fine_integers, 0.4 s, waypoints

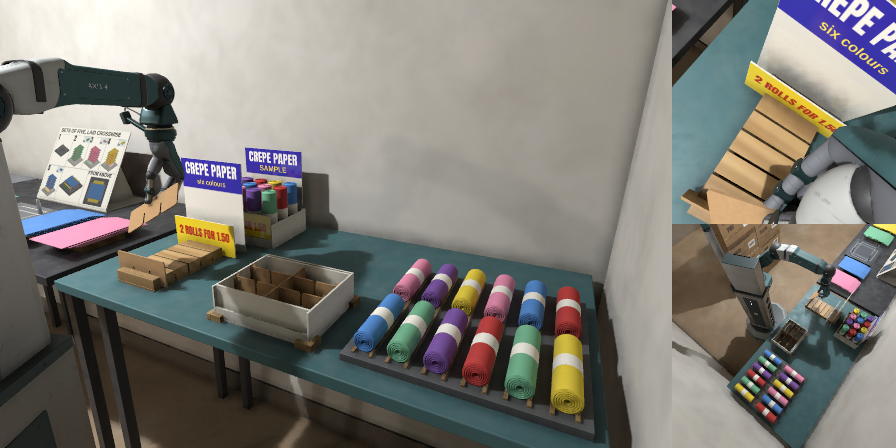R -51 -549 173, 32 51 -80, -42 -68 -60, 0, tips 14 41 124, 21 53 125, 4 53 125. Base. Camera -580 323 432, 12 -94 -32, -99 -12 0
-5074,-54907,17330,-24126,6891,-2306,0,1440,4096,12396,2073,5350,12497,392,5290,12472,0,0,0

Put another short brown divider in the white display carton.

-6066,-54917,17279,-24079,7046,-2353,0,1359,5908,11680,2000,4235,12026,465,4405,11988,146,0,19
